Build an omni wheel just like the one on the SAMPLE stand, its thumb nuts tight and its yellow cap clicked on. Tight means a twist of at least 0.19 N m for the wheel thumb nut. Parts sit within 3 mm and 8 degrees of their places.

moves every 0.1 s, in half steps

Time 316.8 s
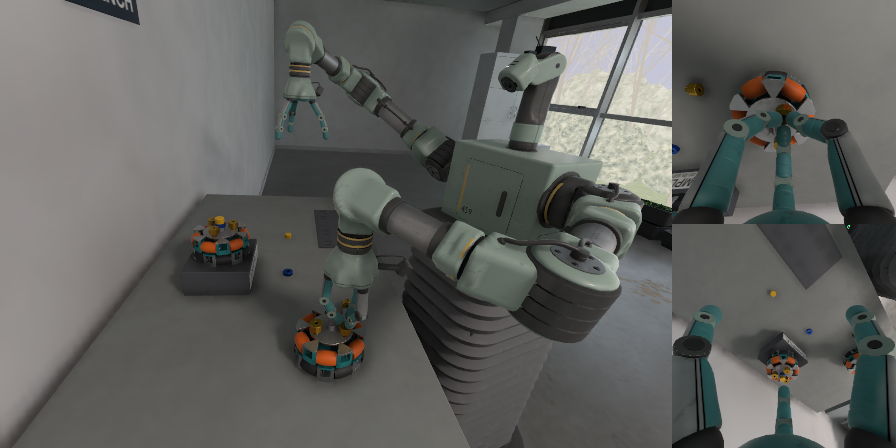C524 R472537491500600500540500408142t500418647i571541647m429541647e521504535 L509599366500600500556500417007t500512647i510494646m490494647e565550324

L504500500500352500500
L503506501500360500500
L502510499500400500500
L502514499500456500500
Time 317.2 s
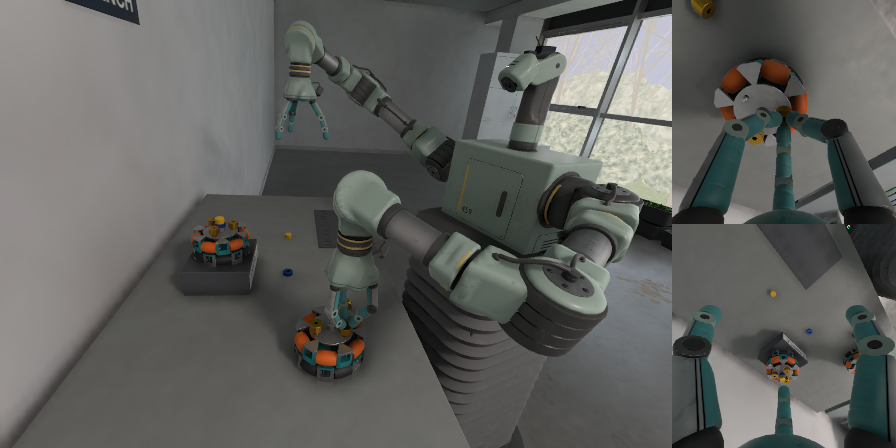C524 R472537491500600500540500408142t500418647i571541647m429541647e521504535 L509601366500600500597500477007t500512647i510494646m490494647e564556325

L504510498500532500500
L504506500500594500500
L504506500500634500500
L504506498500648500500
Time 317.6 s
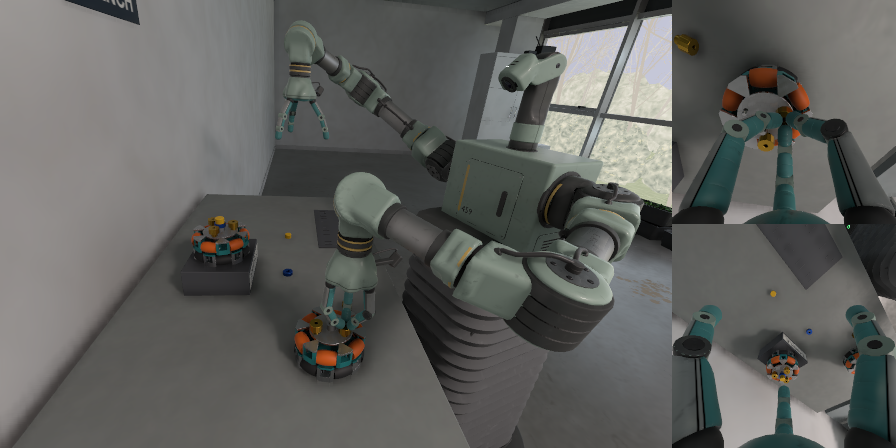C524 R472537492500600500540500408142t500418647i571541647m429541647e521504535 L509601366499600500574501432006t500512647i509494646m490496646e565553324

L504506498500652500500
L504506498500652500500i501500501
L504506498500652500500m500497501e500478500
L504506498500652500500i502500502
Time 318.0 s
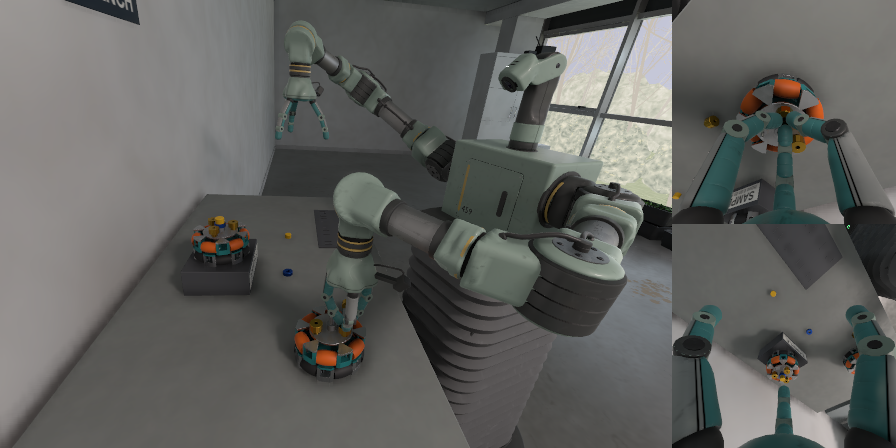C524 R472537492500600500540500408142t500418647i571541647m429541647e521504535 L509601366499600501495501400006t500512647i509494646m491496646e565547323

L504506498500652500500
L504506498498652501500t500499500m500496502
L504506498498652501500
L504506498498652501500i503501502
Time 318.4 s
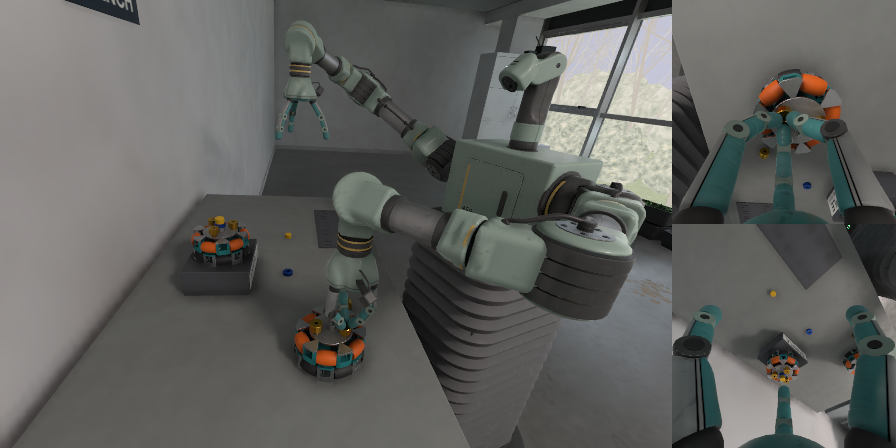C524 R472537492500600500540500408142t500418647i571541647m429541647e521504535 L509601366500600500419500441005t500512647i509494646m491495646e566542323

L504506498500652500500m499497501
L504506498500652500500i503501501m498497501
L504506498500652500500t500499499
L504506498500652500500i504501501
